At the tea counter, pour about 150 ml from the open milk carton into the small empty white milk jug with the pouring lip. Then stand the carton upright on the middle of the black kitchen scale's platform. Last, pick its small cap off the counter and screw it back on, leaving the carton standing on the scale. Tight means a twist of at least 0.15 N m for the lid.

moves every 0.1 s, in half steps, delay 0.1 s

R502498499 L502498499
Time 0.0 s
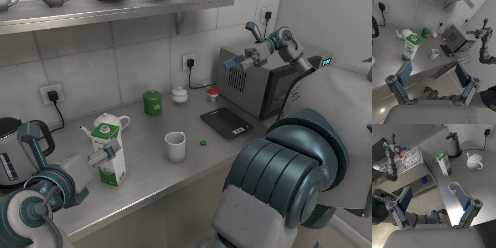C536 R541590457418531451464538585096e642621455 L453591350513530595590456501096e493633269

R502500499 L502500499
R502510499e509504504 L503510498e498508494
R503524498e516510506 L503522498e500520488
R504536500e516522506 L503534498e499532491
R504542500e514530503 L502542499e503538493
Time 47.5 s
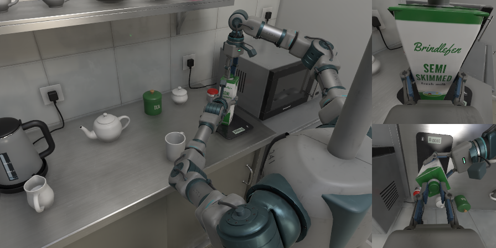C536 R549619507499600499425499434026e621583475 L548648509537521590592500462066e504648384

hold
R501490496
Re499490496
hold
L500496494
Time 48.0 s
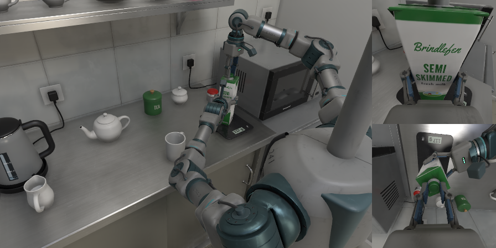C536 R549618507499600500425499434026e621581475 L549648510537521590592500462066e504648384

hold
R498498501
R494498502
R494502502
R498508499
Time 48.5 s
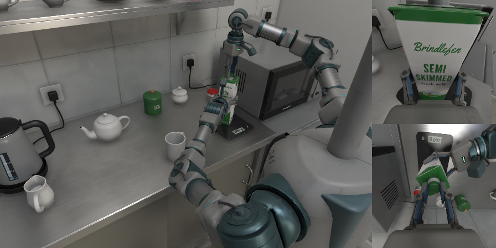C536 R548618507500600499425499434026e620581475 L548648510537521590592499462066e504648384

R500510500
R499508498
R498508501
hold
hold
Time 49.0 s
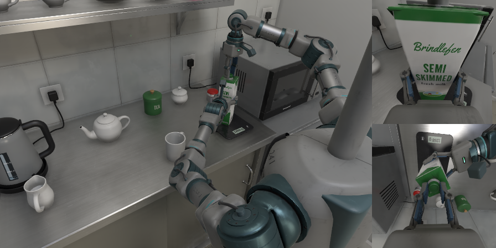C536 R548619507500600499425499434026e619582475 L548648510537521590593499462066e504648384

hold
R498500501
R498490501
hold
R499490498
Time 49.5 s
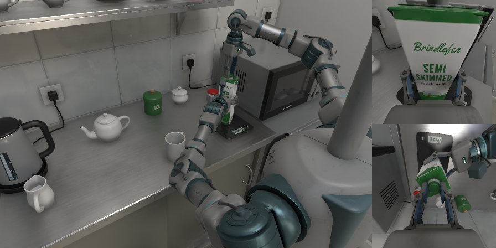C536 R548618508500600499425500434026e619581475 L548648510537521590593498462066e504648384

hold
hold
R498494499
R496494501
R496498501
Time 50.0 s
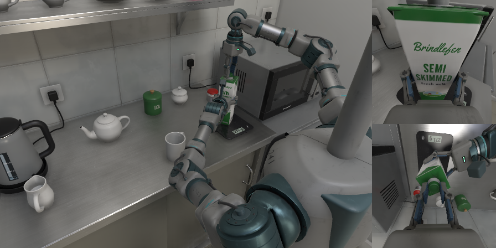C536 R548618508500600499425500434026e619581475 L548648510537522590593498462066e504648384

R498504501
R498508499
R498508501
R498506501
hold
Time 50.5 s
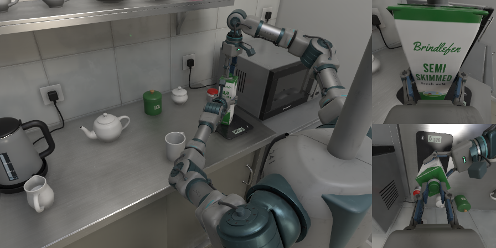C536 R548619508500600499425500434026e619582475 L548648510537521590593498462066e504648384

hold
R499498502
R499490502
hold
R498490499
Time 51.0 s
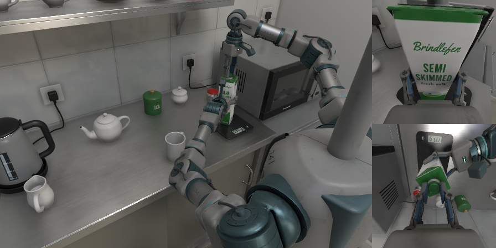C536 R548618508500600499425499434026e619581475 L548648510537522590593498462066e504648385

hold
hold
R501496496
R504498493
R504502493
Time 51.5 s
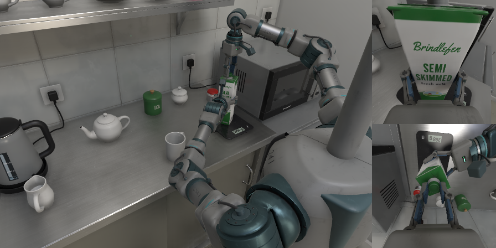C536 R548618508500600500425500434026e620582475 L548648510537522590593498462066e504648384

R505504494
hold
hold
hold
R499500498500542500500
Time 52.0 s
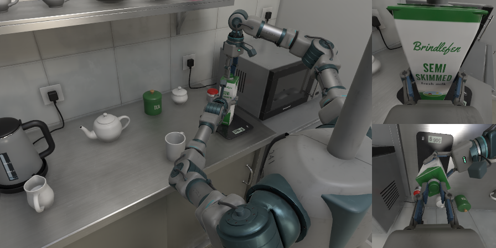C536 R549619507500600500425499434026e621582475 L549648509537521590593500462066e504648384

R499500496500584500500
R499500496501602502500
R497502497499604502500e498494499
R498500499501604502500
R498500499501602502500
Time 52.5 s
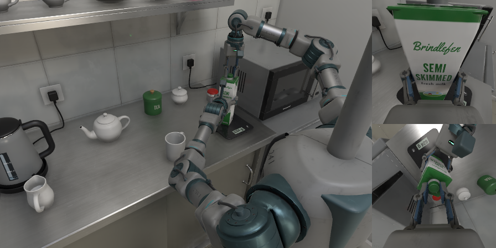C536 R549619507500600500400501506026e620580474 L548648509537521590592499462066e504648384

R497500497499602504500
R496500499499604504500e498496499
R496500499501604504500
R496500499501604504500
R496500499502604506500
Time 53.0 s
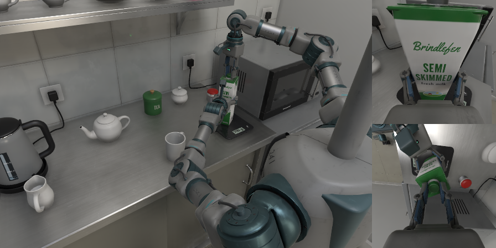C536 R549619507502600499447502585026e619578474 L548648509537521590592499462066e504648384

R496502499502604506500e503494497
R496502501502604506500
R496502501504604505500
R496502501503604503500
R498502501503604503500e499492498
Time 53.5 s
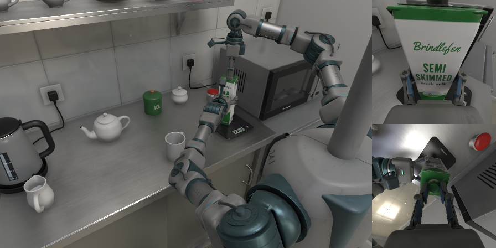C536 R548619507501600499539501592026e620576473 L548648510537521590593498462066e504648384

R499502502503604503500
R499502502501604504500
R499502502501604504500
R499502502501604504500e501492496
R498502501501604504500
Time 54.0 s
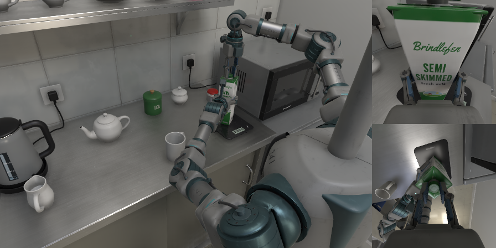C536 R549619507502600499598499521026e619573472 L548648510537522590593499462066e505647385

R498502501503604503500
R498502501503604503500
R501500502502604506500
R501500502502604506500e505492494
R498500501504598505500
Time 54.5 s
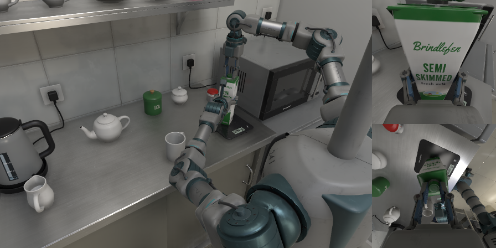C536 R549619507502600498573497432026e619571470 L549648510537522590592500462066e504647385

R498500501504562505500
R498500501504524505500
hold
hold
R499500502505504503524
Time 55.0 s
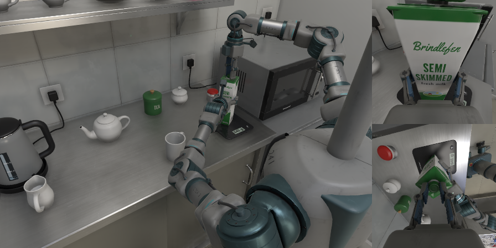C536 R549620507501600498544498410026e620570470 L549648509538522590592500461066e504648385

hold
R500500500503502503500
hold
hold
hold
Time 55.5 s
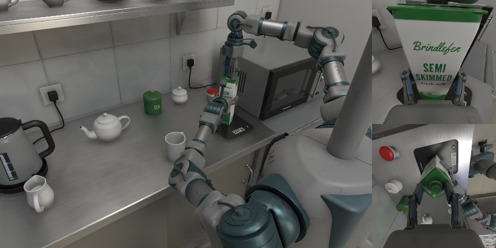C536 R549620508500600499543499410050e620570470 L549648509537521590592500462066e504649384

hold
R501478496 L501496496500500500530
R501458496
R503448491
R507448483 L499496490
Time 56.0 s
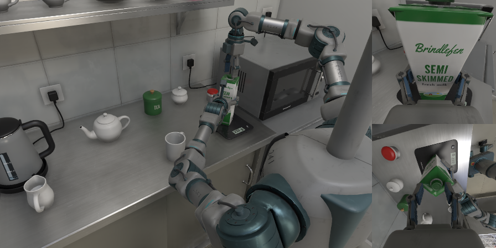C536 R549615508500600499543500410050e620568469 L549648509537521590592500462091e504648384

R515448473 L490488467
R522448464 L479480444
R528446454 L473476433
R527448452 L475476430
R518468469 L475476432
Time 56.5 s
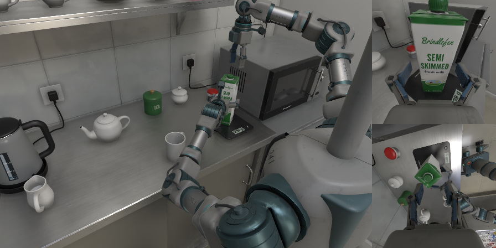C536 R554601500499600500543500410050e627563465 L544645498537521591593500462096e496656375

R507488489 L474476435
L474478435
R499498498 L475480439e460506464
L486486460e473498479
L497492484e490496495
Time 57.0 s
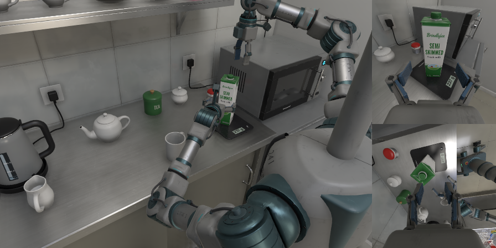C536 R556599498500600500543500410050e628563465 L537640482537521591593500463096e487660366

Le501496502
hold
hold
hold
hold
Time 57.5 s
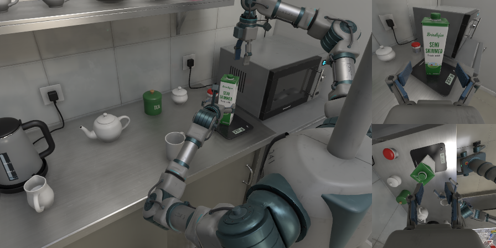C536 R556599498500600500543500410050e628563465 L537640482537521590593500462096e487660366

hold
hold
hold
hold
hold
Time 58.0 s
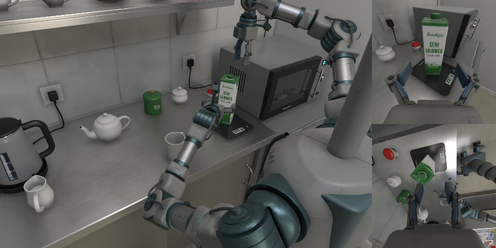C536 R556599498500600500543500410050e628563465 L537640482537521590593500462096e487660366

hold
hold
hold
hold
hold
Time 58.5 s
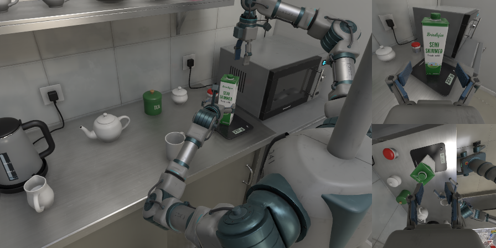C536 R556599498500600500543500410050e628563465 L537640482537521590593500462096e487660365

hold
hold
hold
hold
hold
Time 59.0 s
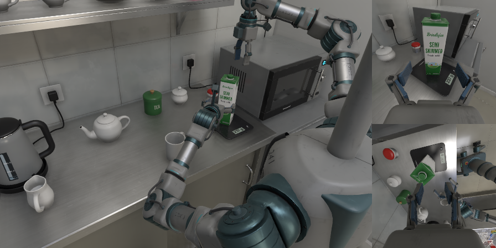C536 R556599498500600500543500410050e628563465 L537640482537521590593500462096e487660365

done
